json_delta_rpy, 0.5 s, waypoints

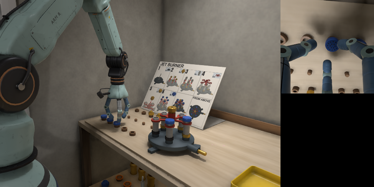R 418 216 61, -1 0 -100, 45 89 -1, 43, tips 0 -29 147, 25 14 147, -26 15 147. Camera -91 -538 379, 63 74 -23, 76 -65 0

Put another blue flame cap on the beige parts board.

{"arm": {"position": {"x": 4.9, "y": -153.8, "z": 114.5}, "rotation": {"roll": -0.1, "pitch": 0.2, "yaw": -2.3}, "thumb": {"thumb_x": 0.0, "thumb_y": -0.6, "thumb_z": 0.0}, "index": {"index_x": 0.4, "index_y": 0.3, "index_z": 0.0}, "middle": {"middle_x": -0.7, "middle_y": 0.2, "middle_z": 0.0}}}
